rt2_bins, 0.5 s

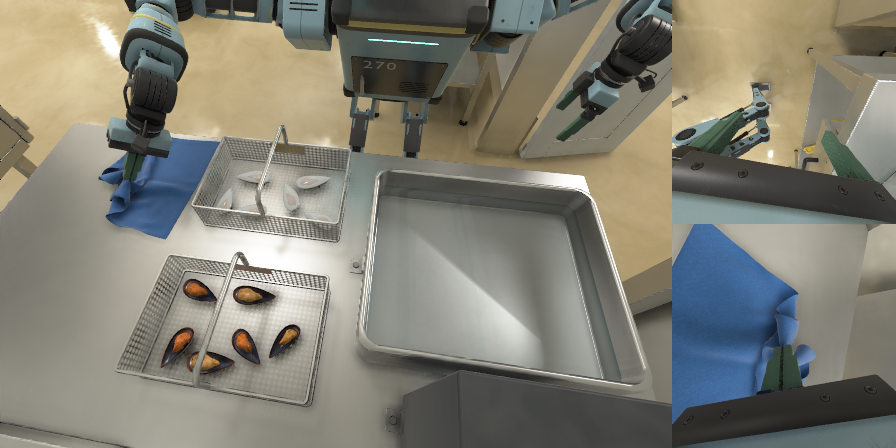R 580 -580 950, 44 -47 -76, 42 -64 64, 2. L 265 419 955, -4 -21 -98, 98 -19 0, 110. Camera 987 -37 1514, -52 -9 -85, -15 99 -1

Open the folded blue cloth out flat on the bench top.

0 114 148 136 196 133 125 248 128 128 128 128 128 128 0
